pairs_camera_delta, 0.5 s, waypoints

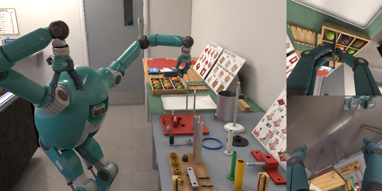R -299 -12 1022, 2 94 33, 48 -30 82, 126, tips 0 -75 146, 12 74 147, -12 74 147. L 262 -166 1792, -6 71 70, -96 16 -25, 0, tips 0 8 145, 12 -8 146, -12 -7 147. Base. Camera 629, -2 -94 -33

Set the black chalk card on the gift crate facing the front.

R: position x=+0 y=+0 z=+0 | L: position x=+58 y=-23 z=+93 rotation rx=+0.8 ry=+17.0 rz=+5.2 thumb thumb_x=+0 thumb_y=-29 thumb_z=-20 index index_x=+0 index_y=+24 index_z=-14 middle middle_x=+0 middle_y=+27 middle_z=-16 | base forward=+0 left=+0 turn_left=+0.0
